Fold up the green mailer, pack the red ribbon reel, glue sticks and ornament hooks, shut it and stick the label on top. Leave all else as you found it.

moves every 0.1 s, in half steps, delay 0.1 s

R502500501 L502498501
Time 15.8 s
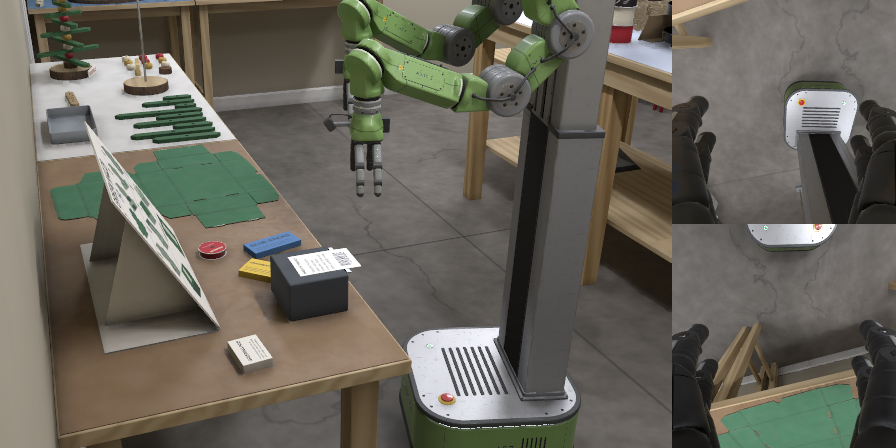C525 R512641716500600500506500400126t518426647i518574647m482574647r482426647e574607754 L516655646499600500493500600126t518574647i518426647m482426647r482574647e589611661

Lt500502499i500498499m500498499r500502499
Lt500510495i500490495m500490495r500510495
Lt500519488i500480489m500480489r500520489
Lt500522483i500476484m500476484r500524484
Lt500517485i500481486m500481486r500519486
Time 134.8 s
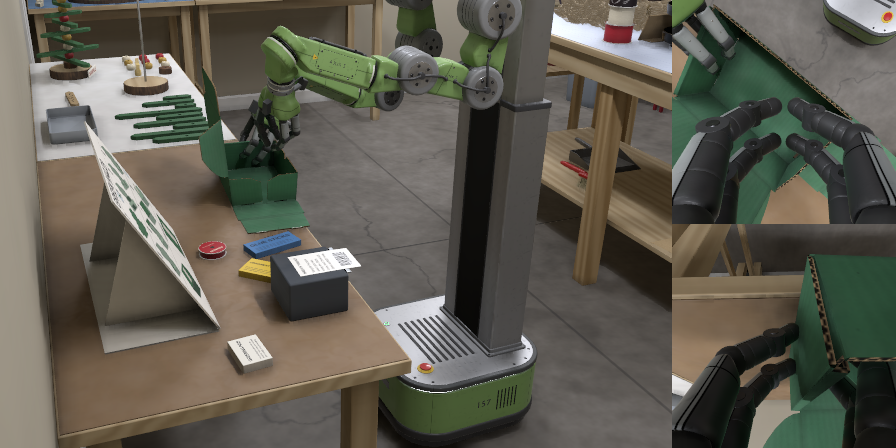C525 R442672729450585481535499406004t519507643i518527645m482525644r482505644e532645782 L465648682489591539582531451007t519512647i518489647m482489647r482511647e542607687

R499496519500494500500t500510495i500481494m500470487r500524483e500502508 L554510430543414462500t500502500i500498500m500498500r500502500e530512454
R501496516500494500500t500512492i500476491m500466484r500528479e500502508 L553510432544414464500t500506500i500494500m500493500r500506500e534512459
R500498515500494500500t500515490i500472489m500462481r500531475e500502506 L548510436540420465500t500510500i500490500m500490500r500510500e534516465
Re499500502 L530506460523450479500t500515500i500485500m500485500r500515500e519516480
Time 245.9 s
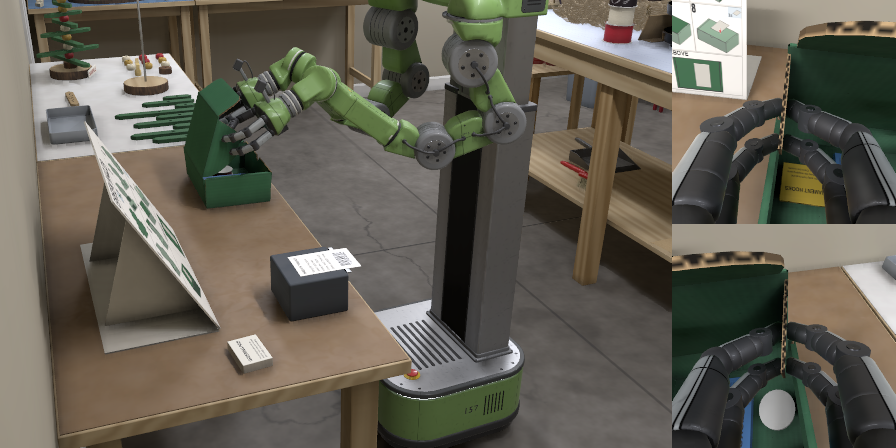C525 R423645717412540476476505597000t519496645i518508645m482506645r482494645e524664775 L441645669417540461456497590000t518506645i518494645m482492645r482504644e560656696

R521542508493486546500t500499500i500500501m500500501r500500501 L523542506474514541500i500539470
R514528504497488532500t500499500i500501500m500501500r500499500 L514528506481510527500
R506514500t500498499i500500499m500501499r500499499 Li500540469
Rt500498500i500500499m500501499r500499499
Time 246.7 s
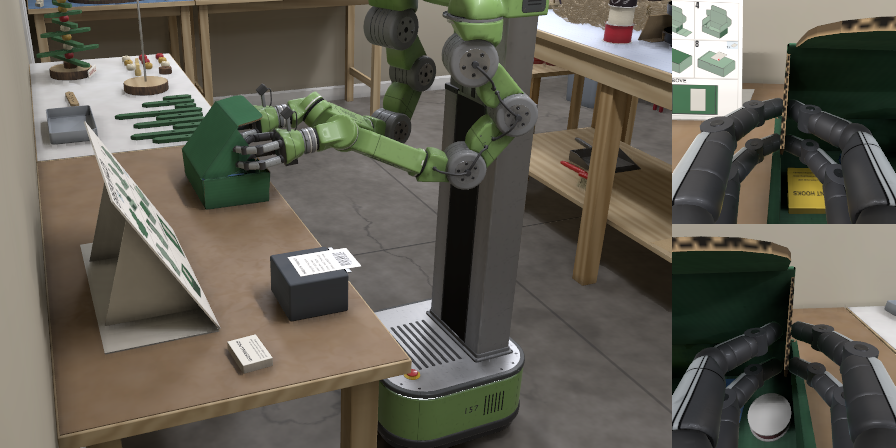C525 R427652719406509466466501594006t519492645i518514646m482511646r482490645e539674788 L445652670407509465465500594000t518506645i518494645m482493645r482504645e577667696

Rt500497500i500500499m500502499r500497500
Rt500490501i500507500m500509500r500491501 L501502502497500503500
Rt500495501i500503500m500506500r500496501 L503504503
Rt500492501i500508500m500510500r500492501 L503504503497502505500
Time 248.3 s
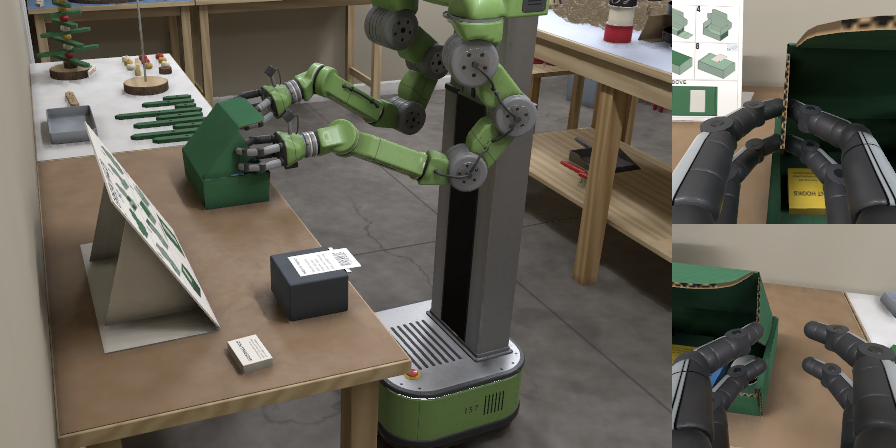C525 R435648734413527459455491589034t519476646i518525647m482525646r482475646e549666794 L446653670406505465465500594000t518506645i518494645m482493645r482505645e578669696

Rt500498500i500501499m500502500r500499500e472552483
R481490520517494487500t500492500i500506499m500507500r500493500
R455474545540484472500i500506500
R448456551551476462500t500496500r500496500
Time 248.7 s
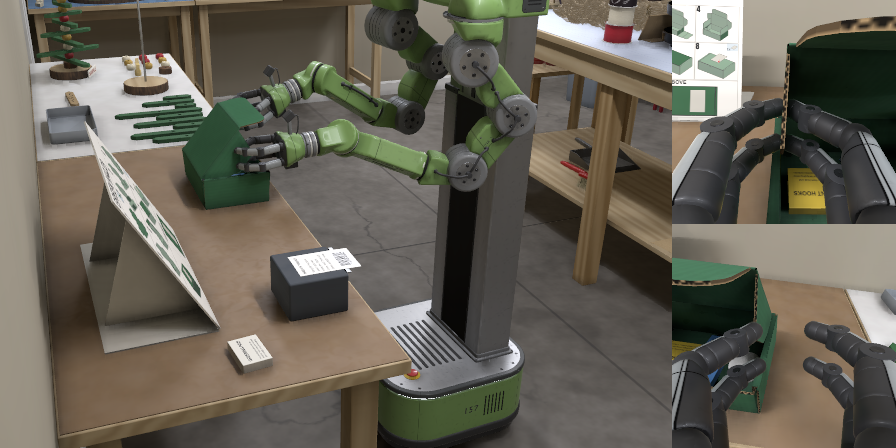C525 R434648736415532459454489588038t519473646i518527646m482527646r482473646e547665792 L446653670406505465465500594000t518506645i518494645m482493645r482505645e578669696

R456446540555478459500t500494500i500507500m500507500r500493500
R502500499500500500500t500496500i500505500m500504500r500496500 L502500499500500500500
Rt500492500i500509500m500508500r500491500
Rt500489500i500512500m500512500r500488500
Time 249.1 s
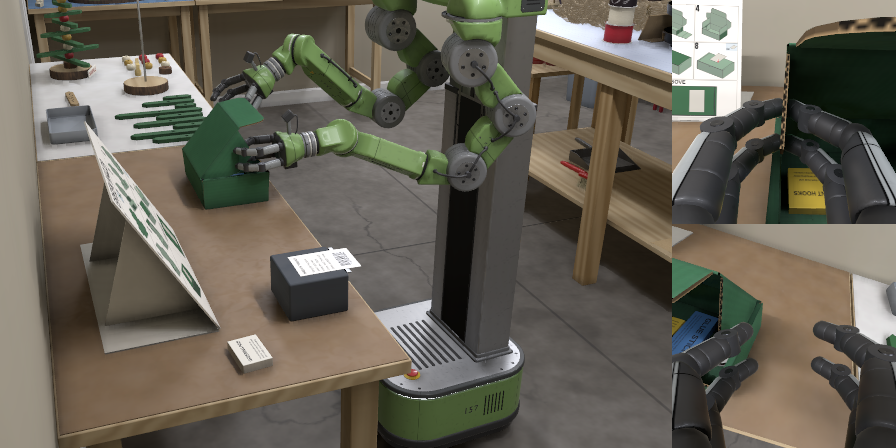C525 R428645741424551459444480580054t519465646i518534646m482534646r482466646e534658786 L445653670406506465465500594000t518506645i518494645m482493645r482505645e578669696

Rt500484500i500516500m500516500r500484500
R501498498t500486500i500515500m500515500r500485500
Lt501475484i500540467m500538472
Rm500505500
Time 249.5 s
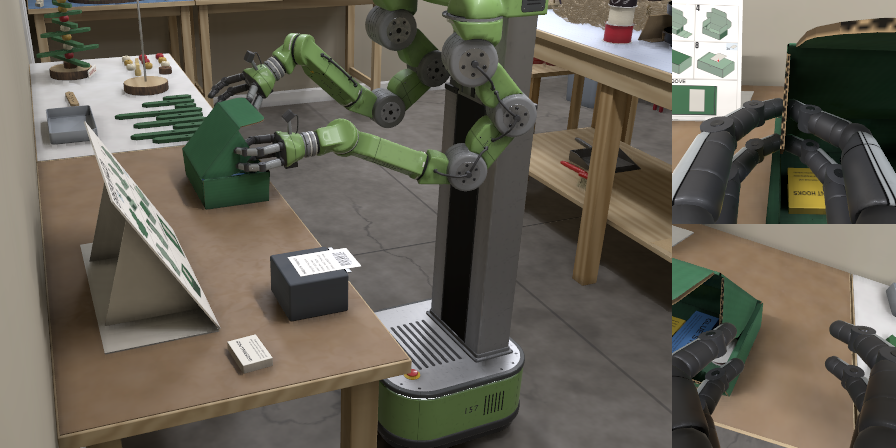C525 R428645741424551459444480580085t519449647i518550647m482550646r482450647e534658786 L445653671406506465465500594000t518506645i518494645m482493645r482505645e578669696

hold
hold
hold
Re493510498 Le500498500
Re488518495 Le500496500
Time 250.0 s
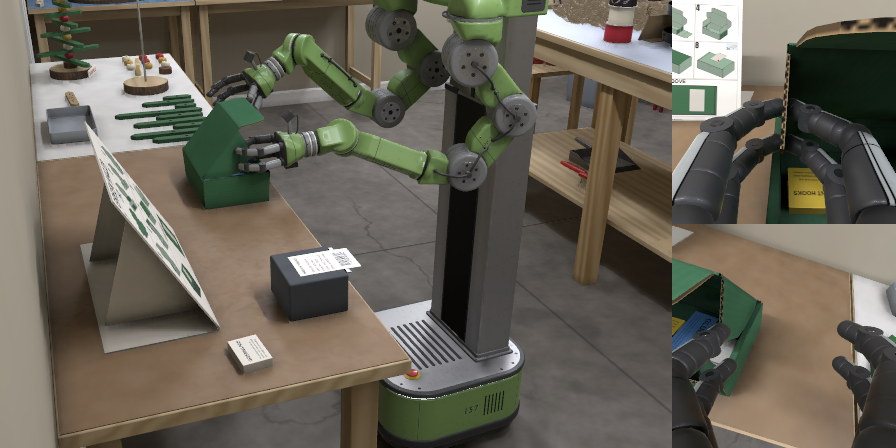C525 R428645741424551459444480580093t519446647i518555647m482555647r482446647e534658786 L446653671406506465465500594000t519506645i518494645m482493645r482505645e578669696

R503498497t500504500i500497500m500496500r500504500e498502499 L503500497500500500500
Rt500506500i500496500e505490503 Le500502500
Rt500507500i500494500m500494500r500506500
hold
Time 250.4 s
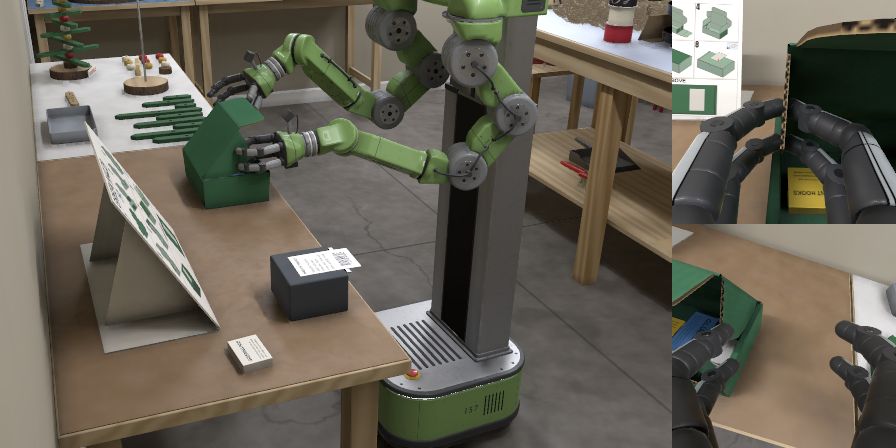C525 R428645741424551459444480580086t519450647i518552647m482551646r482449646e534659786 L445654670406506465465500594000t519506645i518494645m482493645r482505645e578668696

hold
R500498500501500498500t500496500i500501500m500502500r500498500e500490500 Le502490499
R489494499505502488500i500502500e469480488
R477490500510502476500e433474478
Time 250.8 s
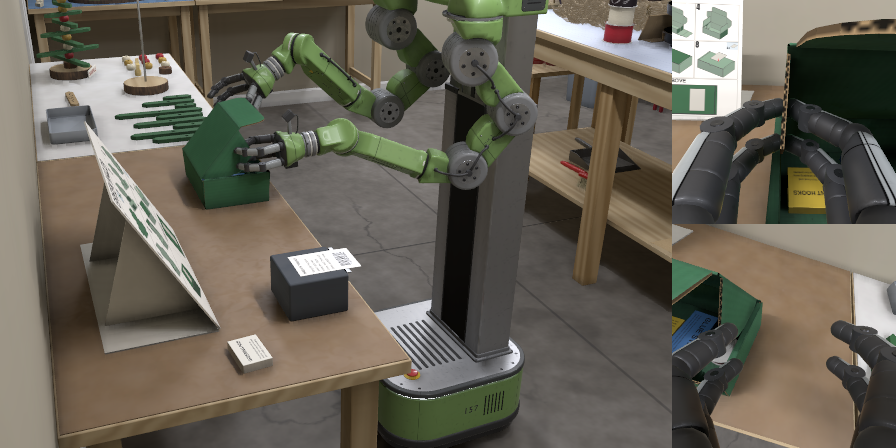C525 R427645741425553460444481580082t519451647i518549647m482549647r482451647e534659786 L446653671407506465465500594000t519506645i518494645m482493645r482505645e578668696

R466488506511496474500
R462488511509490474500t500498500i500502500m500502500r500498500e413462482
R465490510497486474500t500497500i500503500m500503500r500497500e422470492 L501500502e500504500
R470492503483486476500t500499500i500502500m500502500r500498500e434478503 Le498508501
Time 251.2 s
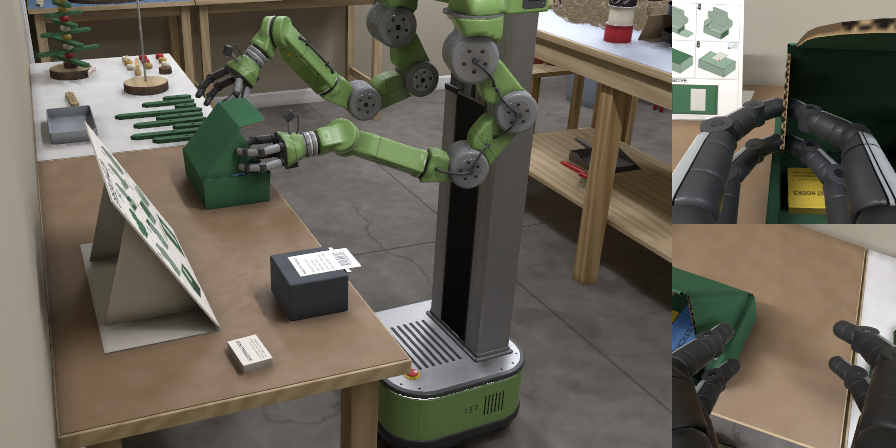C525 R420643742439568460437488577087t519448647i518551647m482552647r482449647e517652781 L446653670407506465465500594000t519506645i518494645m482493645r482505645e578666696

R474498497477488478500t500496500i500505500m500505500r500495500e445486510
R478500496475488478500t500499500i500502500m500502500r500498500e449488511
R477500494475486478500t500494500i500506500m500506500r500494500
R477500492475486478500t500498500i500501500m500501500r500499500
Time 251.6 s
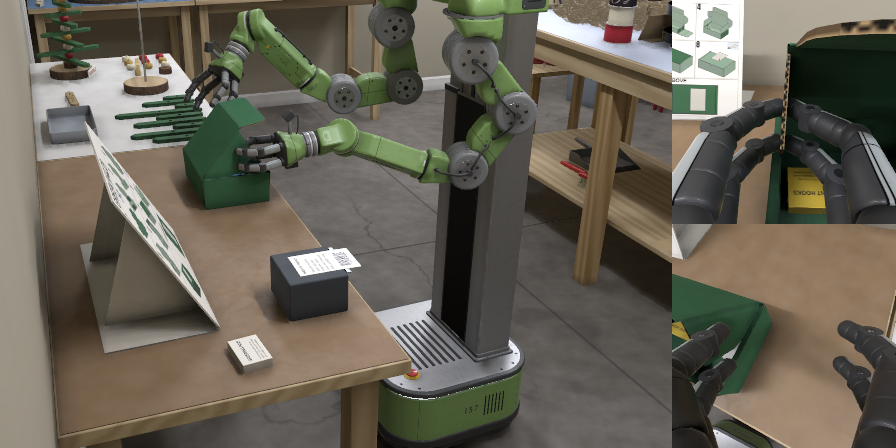C525 R414643741456569443430513570094t519445647i518555647m482555647r482445647e504647783 L446654670407506465465500594000t519506645i518494645m482493645r482505645e578667696

R478502490475486478500t500494500i500506500m500506500r500494500
R480504487475486478500t500499500i500501500m500501500r500499500
R481506485475488478500t500494500i500506500m500506500r500494500
R481506485475488480500
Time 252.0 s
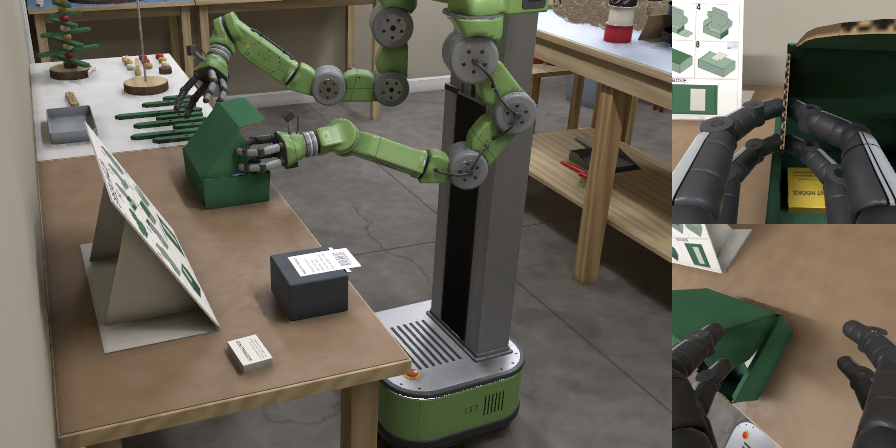C525 R410644738475563426427537557103t519440647i518559647m482559647r482441647e495642785 L446654670407506465465500594000t519506645i518494645m482493645r482505645e578667696

R482506480475488480500
R483508478475488478500
R483508478475486478500
R483510478475486478500
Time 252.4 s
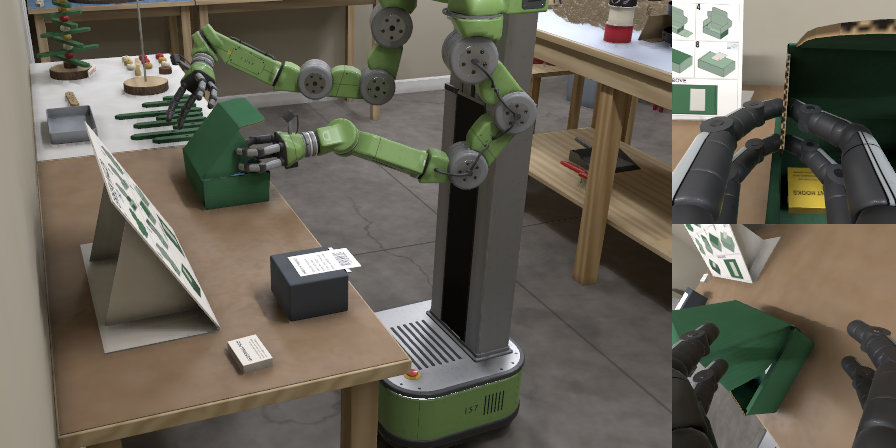C525 R406646733492550414430559540112t519436647i518563647m482563647r482437647e486638787 L446654670407506465465500594000t519506645i518494645m482493645r482505645e578667696

R483512476475488478500
R484512473477488480500
R486510473477488480500
R486510473475488478500e448488492 Le498498501
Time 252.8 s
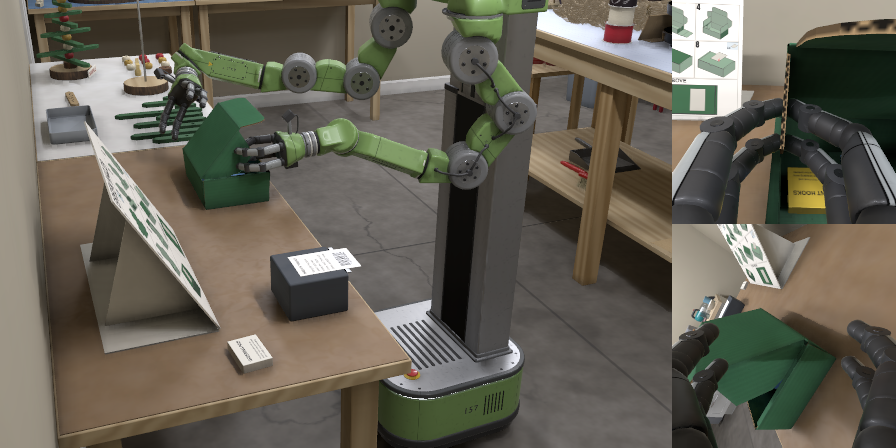C525 R402648727509533406438576521112t519436647i518563647m482564647r482436647e475634787 L446654670407506465465500594000t519506645i518494645m482493645r482505645e578667696

R484512473475488478500e445490489 Le500496500
R489512470477488480500
R511510451487488491500
R533508434495488504500
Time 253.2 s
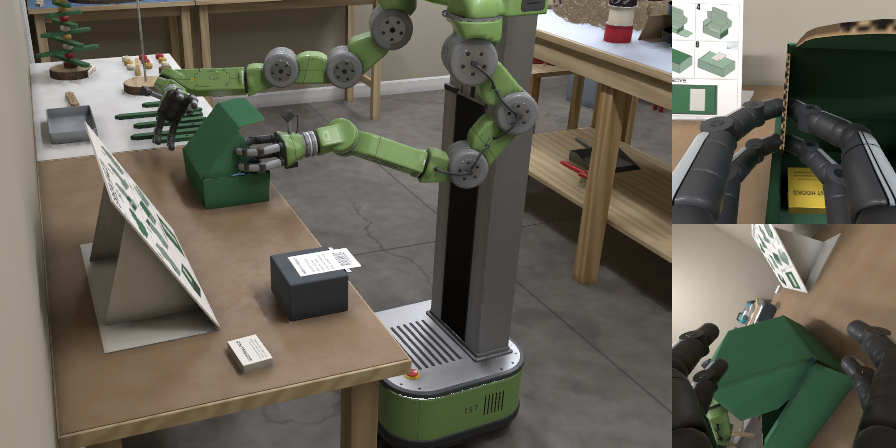C525 R399650720523513403450587500112t519436647i518563647m482564647r482436647e463629785 L445654670407506465465500594000t519506645i518494645m482493645r482505645e579667696

R538508437498488507500 Lt499475484
R532506451498490507500
R517502474 Li500541465
R508500491
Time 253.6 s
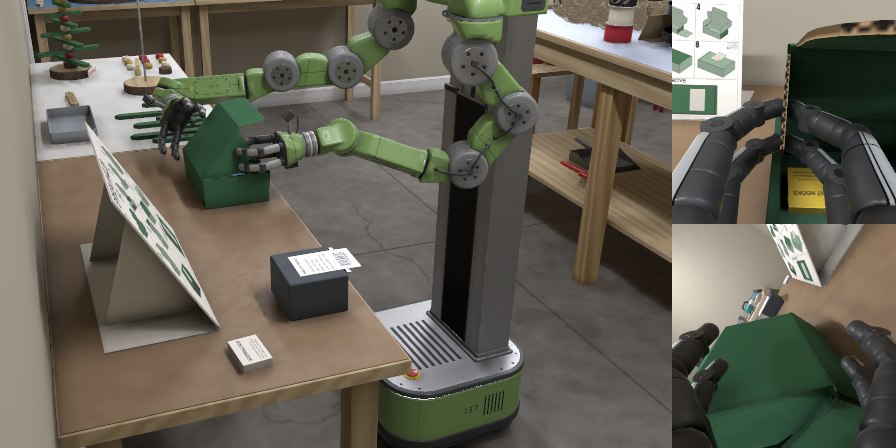C525 R406652708530512405446584494112t519436647i518563647m482564647r482436647e463630778 L446653670406506465465500594000t518506645i518494645m482493645r482505645e579667696

Li500540466
hold
hold
R509500502499496504500
R516500504498492507500 Lt500481489i500533477m500531481r500471482
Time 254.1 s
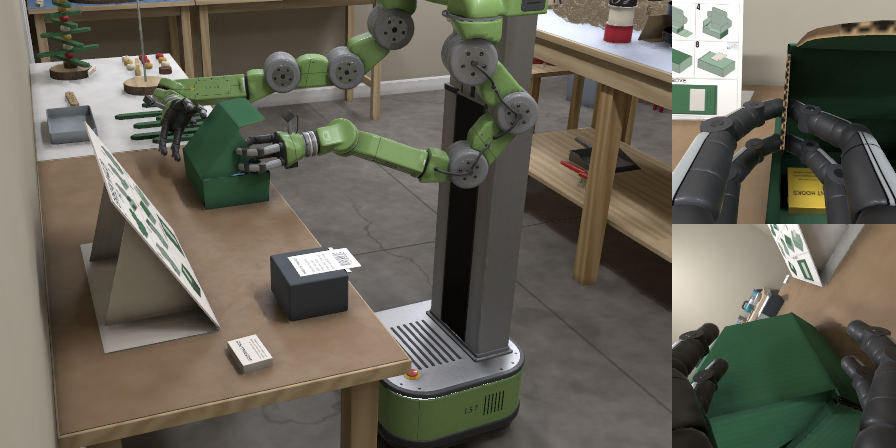C525 R406652708530512405446584494112t519436647i518563647m482564647r482436647e463631777 L446653670406506465465500594000t518506645i518494645m482493645r482505645e579667696

R516500504498494507500 Lt500493497i500513494m500511495r500489495
R511500503498498507500 Lt500501500i500500501m500499500r500500501
R509498502 Lt500501500i500499500r500501500
R509498502499500502500 Lt500501499i500499499m500499499r500501499
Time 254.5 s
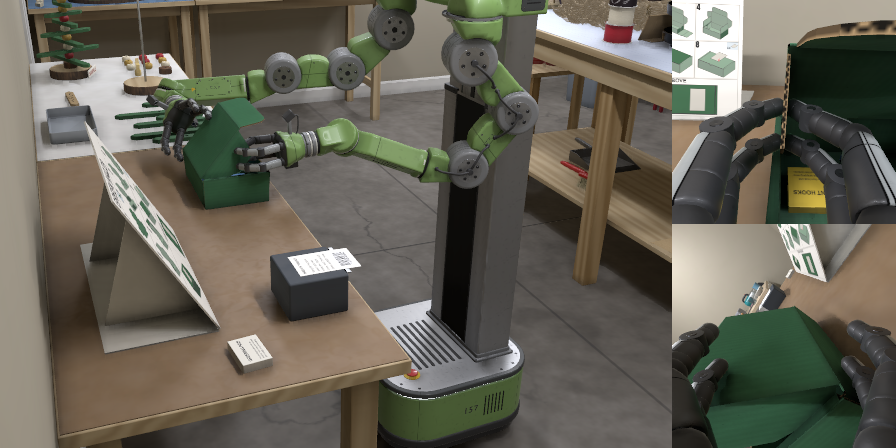C525 R408652708533513406442581491112t519436647i518563647m482564647r482436647e464632777 L446653670406506465465500594000t518508645i518493646m482492646r482506646e579667696

R506500500499498502500 Lt500502499i500499499m500499499r500501499
Lt500506500i500493500m500495500r500507500
Re502516501 L511498503t500513501i500485500m500487501r500516501
Re504518501 L523496506t500514501i500484500m500485501r500518501
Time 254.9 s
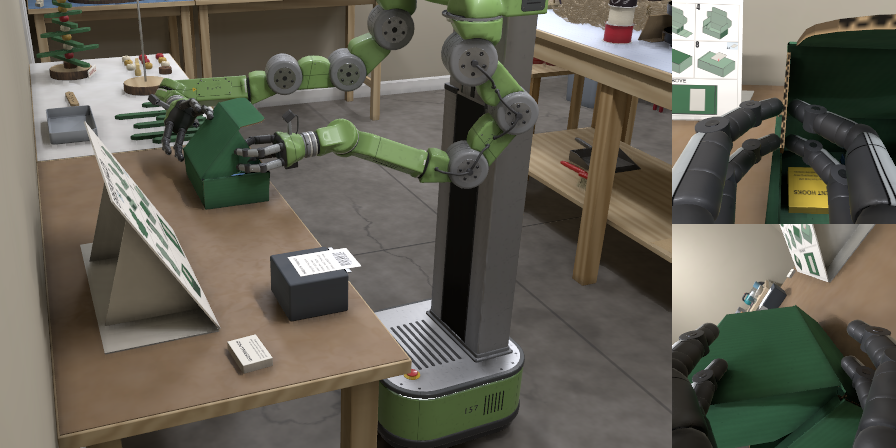C525 R409652708533512406441580490112t519436647i518563647m482564647r482436647e464632777 L446654670406506465465500594005t518511645i518490646m482489645r482509645e579667696

L530496510t500510501i500488501m500489501r500512501
L536496515t500502501i500497501m500497501r500503501
L538496516t500501501i500499501m500499501r500501501
L537496514
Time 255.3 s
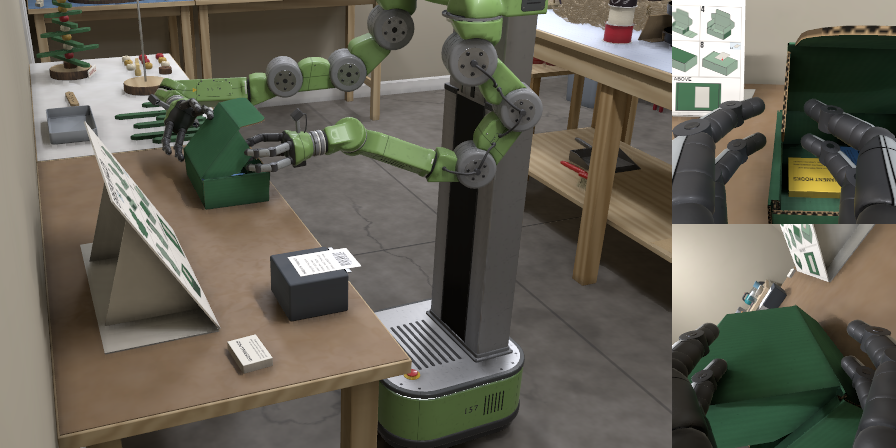C525 R409652708533512407441580490112t519436647i518563647m482564647r482436647e465634777 L451653672406506465465500594033t518525646i518475646m482475646r482525646e585667696

L535496513t501500500m500501500r500499500
L528496509i500501500m500501500
Rr500501500 L516498504t500499500
hold
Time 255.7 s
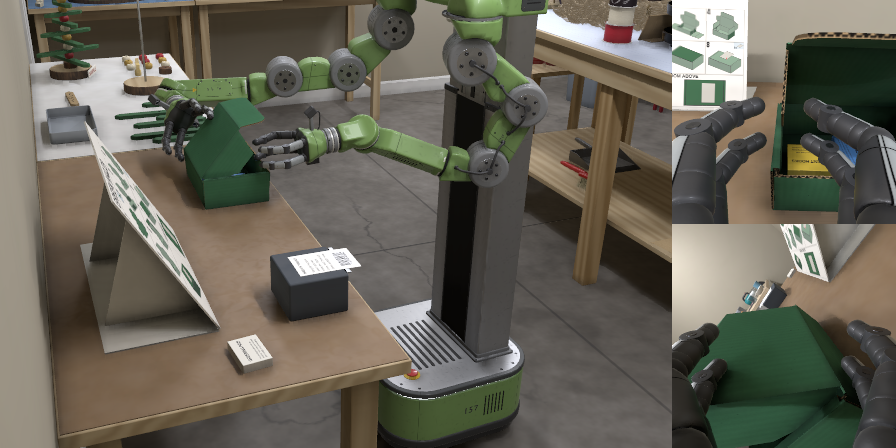C525 R409652708533512407441580490112t519436647i518563647m482564647r482436647e465634777 L459653675406506465465500594033t519524647i518475647m482476647r482524647e592666696

hold
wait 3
L502498501
L501498502
hold
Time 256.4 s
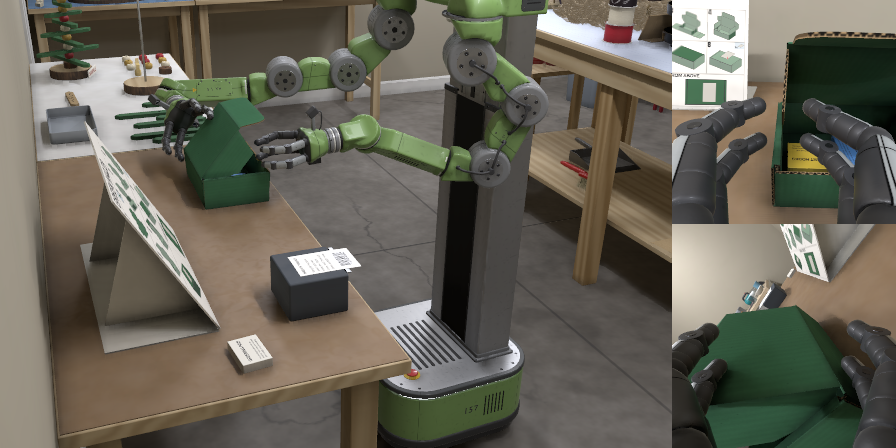C525 R409652708533512406441580490112t519436647i518563647m482564647r482436646e465634777 L459653675406506465465500594031t518524647i518476647m482476647r482524647e592666696

hold
hold
Rr500502501 L512498457503484495500t500498499i500502499m500502499r500498499
L521492415505470490500t500492498i500511497m500511497r500489497
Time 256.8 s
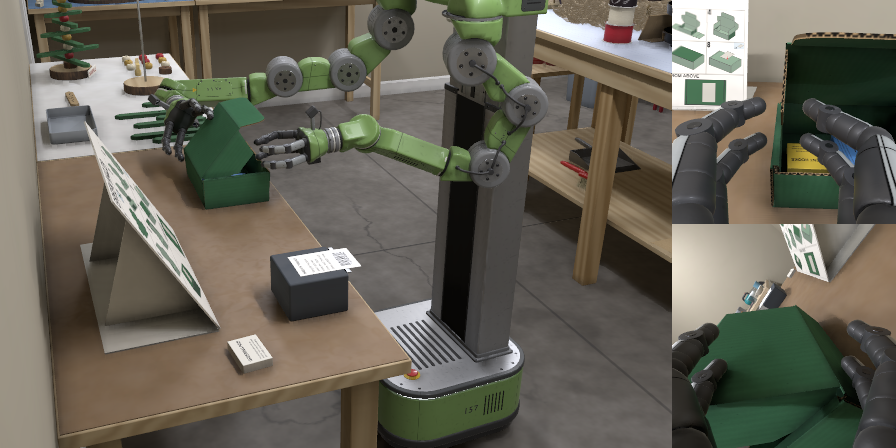C525 R409652708533512406441580490112t519436647i518563647m482564647r482436646e465634777 L459653674407507464464500593031t518524647i518476647m482476647r482524647e592666696

L516474406509466487500t500498500i500502500m500503500r500497500
L506452415510468485500t500495501i500505501m500505501r500495501
L493424440510476485500t500492501i500508501m500507501r500492501
Rr500501500 L483402470510488485500t500494498i500509497m500509497r500491497
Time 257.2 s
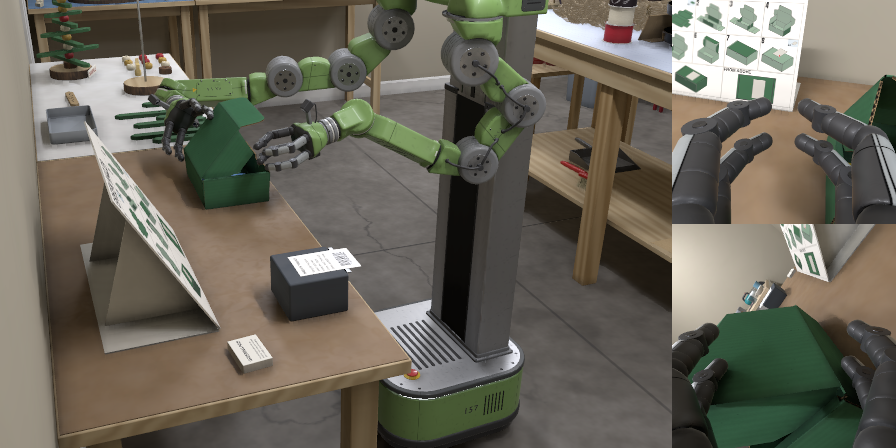C525 R409652708533512407441580490112t519436647i518563647m482564647r482436647e465634777 L461646655419518444443500582020t518518647i518482647m482482647r482518647e584664697

L481406512507514488500t500499500i500501500m500502500r500499500
Re498498501 L483424549504540493500t500496501i500503501m500504501r500497501e467478495
L484438573501556498500t500497501i500501502m500502502r500499502e484488494
L482448589500562500500t500495500i500504500m500504500r500496500
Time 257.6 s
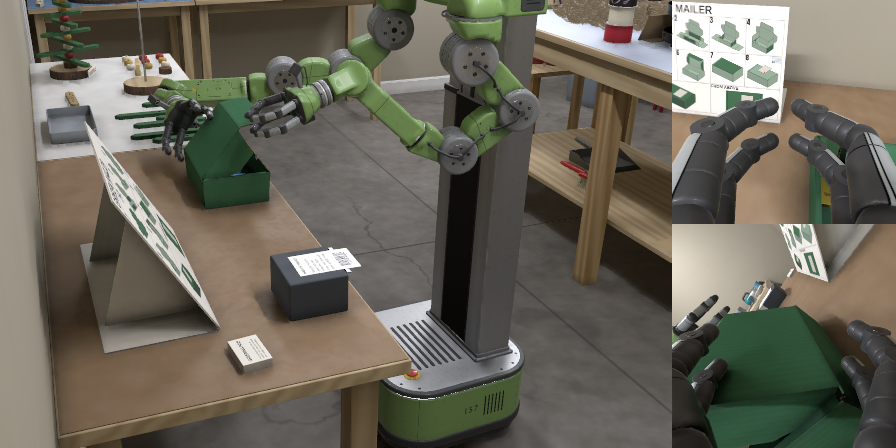C525 R409652708533512407441580490112t519436647i518563647m482564647r482436647e465634777 L456628660413527459458500591008t518512647i518488647m482489647r482512647e571657695

L479464600499548502500t500494500i500505500m500506500r500494500
L477478605498528507500i500505500m500506500
L475494607498508509500t500496500i500505500r500495500
R502498501 L474502610499494511500t500488494i500517492m500517492r500483492
